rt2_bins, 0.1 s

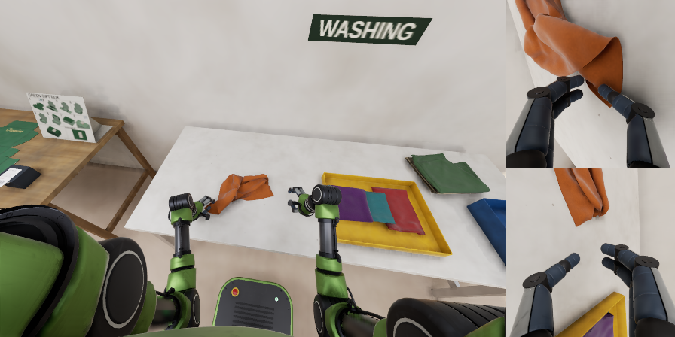R 530 -117 125, 64 38 -67, 72 0 69, 31, tips 0 -24 145, 12 23 146, -12 24 147. L 481 291 28, 66 -27 -70, -64 27 -72, 21, tips 0 20 145, 12 -18 146, -12 -18 146. Base. Head 8 52. Camera 107 9 861, 61 9 -79, 14 -99 0

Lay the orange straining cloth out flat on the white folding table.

0 128 128 128 128 128 128 192 128 128 128 128 128 128 128 128 128 128 128 128 128 128 128 204 128 128 128 128 128 128 128 128 128 123 151 128 128 128
